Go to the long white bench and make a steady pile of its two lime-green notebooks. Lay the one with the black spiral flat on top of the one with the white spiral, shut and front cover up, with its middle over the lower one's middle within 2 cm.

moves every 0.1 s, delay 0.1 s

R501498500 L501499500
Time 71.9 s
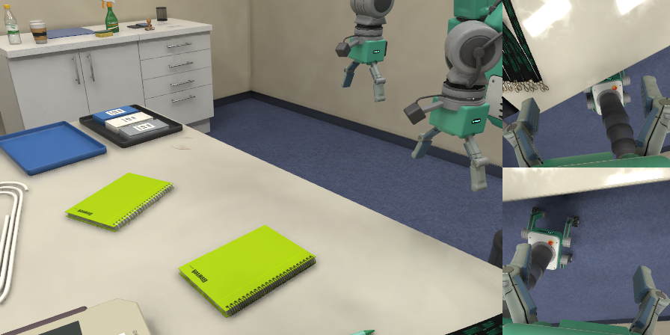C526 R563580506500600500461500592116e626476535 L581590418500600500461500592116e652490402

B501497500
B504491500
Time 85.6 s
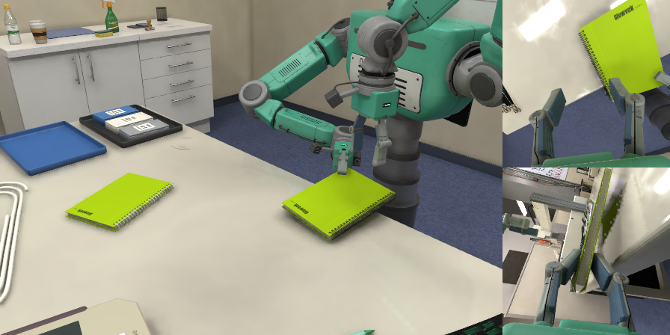C526 R552625490479502402500600502015e499609596 L553591442500600500460500592059e618482448

R453478506498502500500e483475530
R450487507e488479531
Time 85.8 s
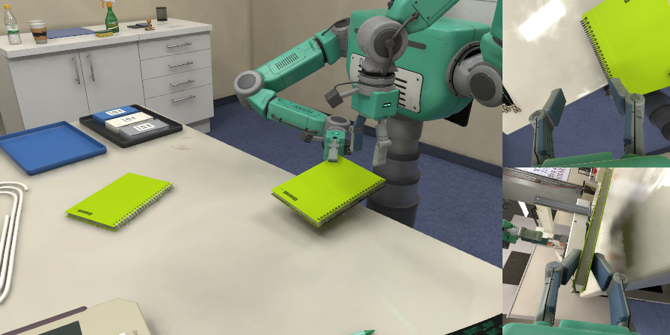C526 R544619491480502402500600502015e494602601 L553591442500600500460500592059e618482448

R449493507498502501500
R448494507498503501500
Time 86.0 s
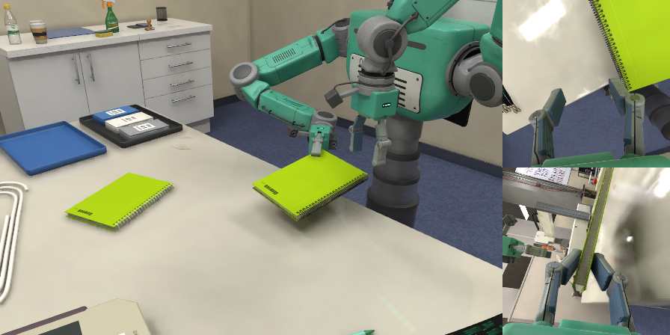C526 R533616492478501402500600501015e491597608 L553591442500600500460500592059e618482448

R448495507
R448495507498502500500
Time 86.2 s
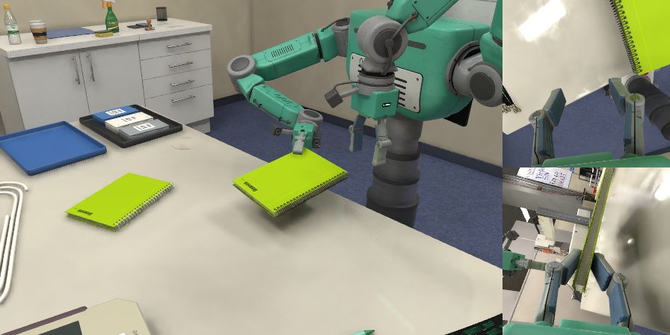C526 R522615493477501403500600501015e489593614 L553591442500600500460500592059e618482448

R448496507498502501500
R448497507e500495522
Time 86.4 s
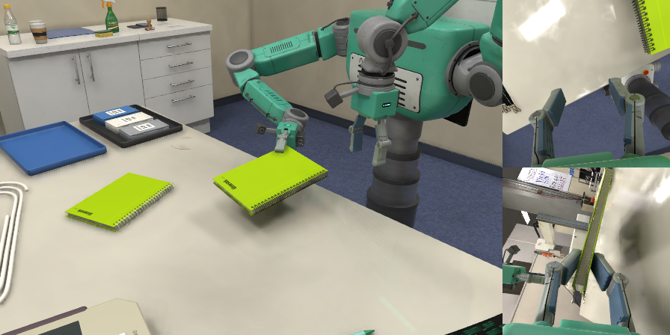C526 R511615494476500403500600500015e488589620 L553591442500600500460500592059e618482448

R448496507499502501500e501497520
R448496507499503500500e502500517
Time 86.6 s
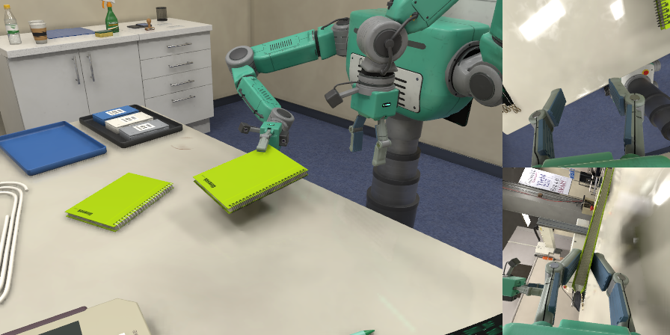C526 R500614495476500403500600500015e488587625 L553591442500600500460500592059e618482448

R449497507
R449498507
